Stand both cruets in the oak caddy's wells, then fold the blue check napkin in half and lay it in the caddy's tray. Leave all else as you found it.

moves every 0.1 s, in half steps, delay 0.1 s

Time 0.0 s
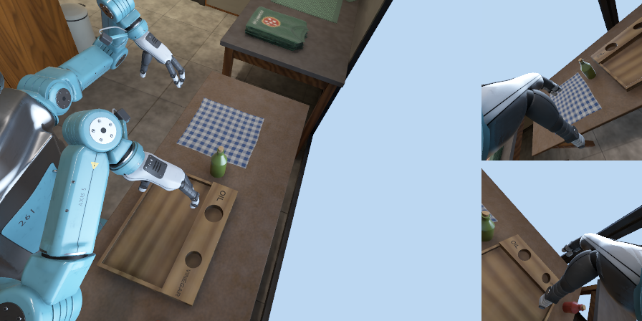C555 R479639319500600500598500481096t515488623i521606624m504606625e440624261 L460644421500600500402500519096t515512623i521394624m504394625e410654460

hold
R499500487
R499500466e492490461
R500502447t500503501i500498501m500499500e483480438
R498502436t500507502i500496501m500497500e475472429
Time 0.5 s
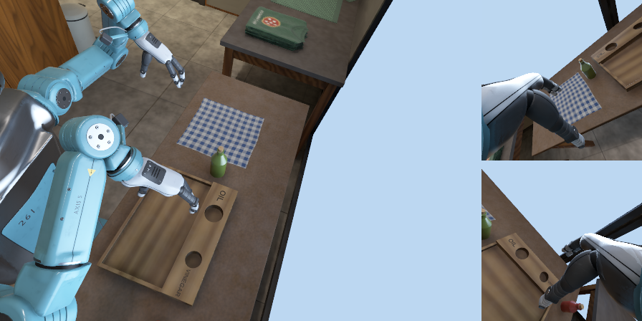C555 R479639315500600500598500481096t515488623i521606624m504606625e440623257 L460644421500600500402500519096t515512623i521394624m504394625e410654460

R498506432t500502500i500499500m500499500e471476425
R499508429t500501500i500499500e466478425
R498510425m500498500e459480424
R497514423t500500501i500499501m500497500e458488427
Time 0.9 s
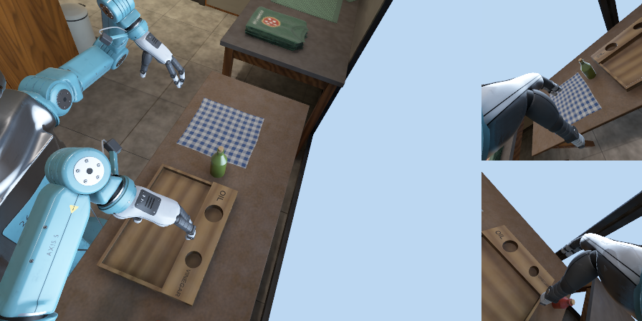C555 R479641300500600500598500481096t515492624i521603625m504605625e434618241 L460644421500600500402500519096t515512623i521394624m504394625e410654460

R497518423i500498501m500497500
R501524426t500502500m500499500
R502528427t500503501
R500530431t500508501i500495501m500498500e465524446
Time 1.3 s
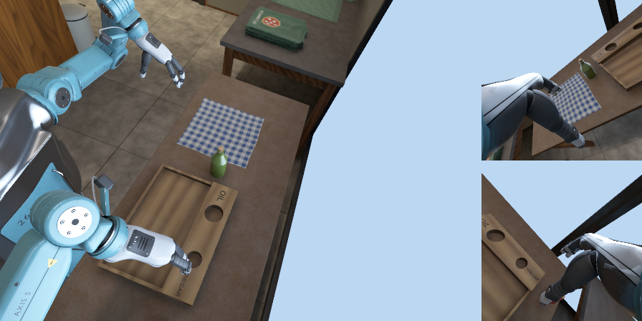C555 R479645283500600500598500481094t515493624i521601626m504602625e426619227 L460644421500600500402500519096t515512623i521394624m504394625e410654460

R497530435t500502500i500498500m500497500
R497532439t500499500i500500499m500499500
R500536444t500506500i500498500m500496500
R500540452t500500499i500500499m500497500
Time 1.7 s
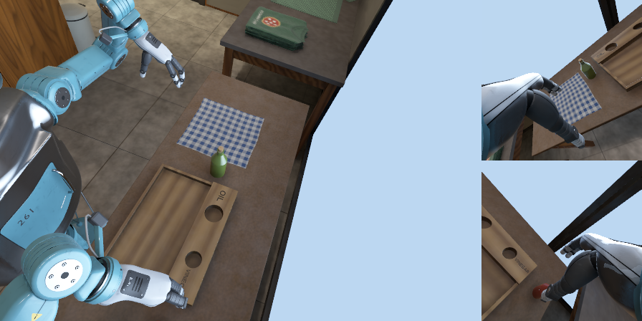C555 R478652270500600500598500481090t515495625i521599626m504600625e418625216 L460644421500600500402500519096t515512623i521394624m504394625e410654460

R498546457t500502500i500499500m500499500
R499552462t500509501i500492501m500495500
R499556466t499500500i500499500m500499500
R499558470t500505500i500497500m500498500
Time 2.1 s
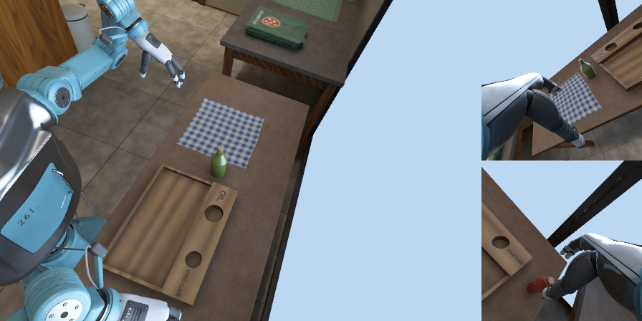C555 R478662261500600500598500481078t515502626i521594626m504596625e412632209 L460644421500600500402500519096t515512623i521394624m504394625e410654460

R500554477t500495499i500502499
R501548481t501500500i500499500m500498500
R499532487t500496499i500501500m500499500e488508491
R499514494
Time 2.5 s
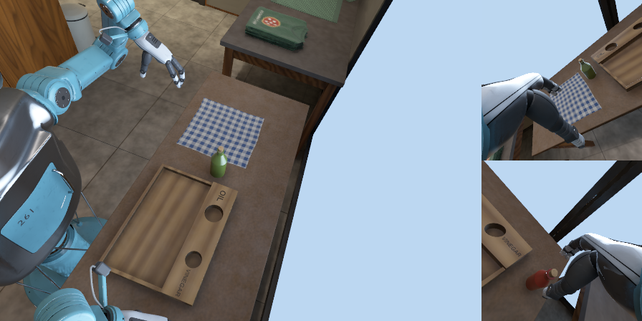C555 R478673256500600500598500481079t515501625i521594626m504594625e407638206 L460644421500600500402500519096t515512623i521394624m504394625e410654460

Rm500501500
hold
Rt500501500i500501500m500499500
R500508500t500503500m500499500
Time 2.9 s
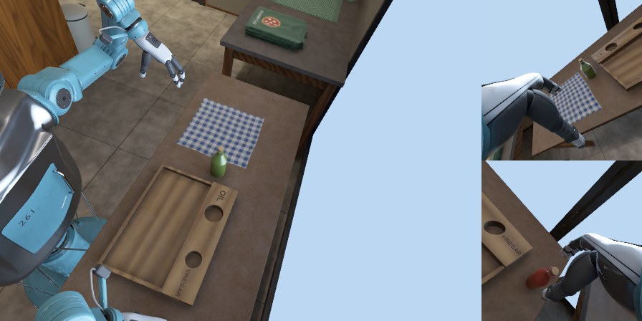C555 R478674256500600500598500481082t515499624i521595626m504595625e407638205 L459644421500600500402500519096t515512623i521394624m504394625e410654460

R500518500t500507501i500497500m500498500
R500528500t500501500i500499500m500499500
R498536501t500505500i500497500m500498500
R499542503t500499500i500499500m500498500
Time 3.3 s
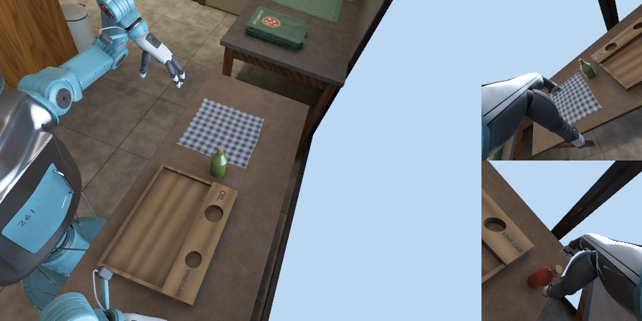C555 R478678256500600500598500481076t515503625i521594626m504593625e406639205 L460644421500600500402500519096t515512623i521394624m504394625e410654460

R498544501t500503500
R498544501t500508500i500495500m500496500
R500542500t500501500i500497500m500497500
R500536500t500499500i500497500
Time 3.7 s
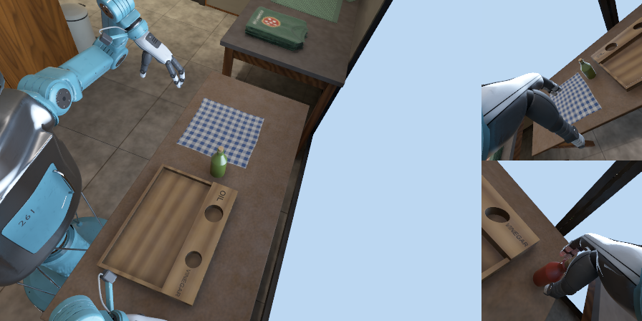C555 R477687256500600500598500481068t515508625i521590626m504590625e406644205 L460644421500600500402500519096t515512623i521394624m504394625e410654460

R498532501
R498522501
hold
hold
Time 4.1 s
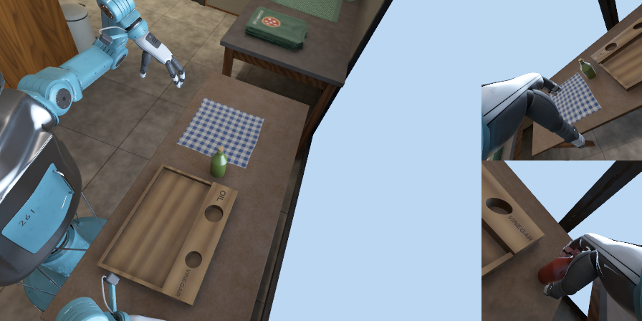C555 R477693256500600500598500481069t515505625i521589626m504589625e405647205 L460644421500600500402500519096t515512623i521394624m504394625e410654460

Rt500499500i500501500
Rt500503500i500497500m500495500
hold
Rm500495500
Rt500503500i500497500m500495500
Rt500503500i500496500m500495500
